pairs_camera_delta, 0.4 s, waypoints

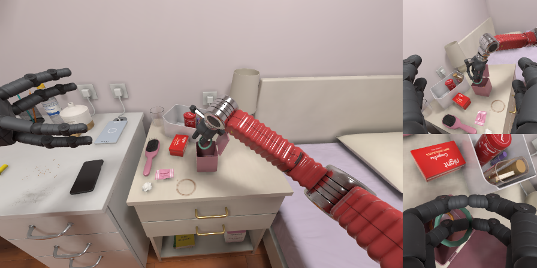R 11 -6 688, -19 23 96, 59 -75 29, 0, tips 18 -8 130, 18 5 130, -18 9 131, -18 -9 131. L -245 -55 324, 83 -27 49, 49 77 -40, 126, tips 18 74 147, 18 -74 147, -18 -74 147, -18 74 147. Camera 1225, 0 -81 -59

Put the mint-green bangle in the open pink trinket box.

R: position x=+2 y=+34 z=+23 thumb thumb_x=+0 thumb_y=+1 thumb_z=-1 index index_x=+0 index_y=-2 index_z=-1 middle middle_x=+0 middle_y=-5 middle_z=-2 ring ring_x=+0 ring_y=+5 ring_z=-2 | L: position x=+0 y=+0 z=+0
